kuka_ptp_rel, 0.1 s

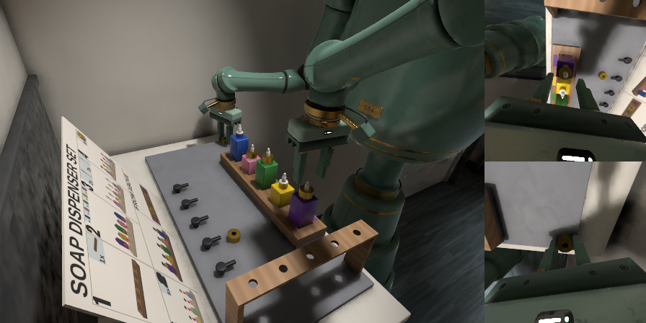R joints -5 17 16 95 55 -114 4, 304 -416 27, 0 0 -100, 34 -94 0, 29. L joints 93 13 -123 109 -118 69 -18, 334 41 176, 0 0 -100, 99 -12 0, 45. Torso joints 512. Base. Camera 687 368 493, -42 -73 -54, -88 48 4

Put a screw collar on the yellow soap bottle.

R: GRIP(0.0)
L: PTP_REL {A1 -0.12, A2 -0.15, A3 0.27, A4 -0.85, A5 0.43, A6 0.17, A7 0.09}
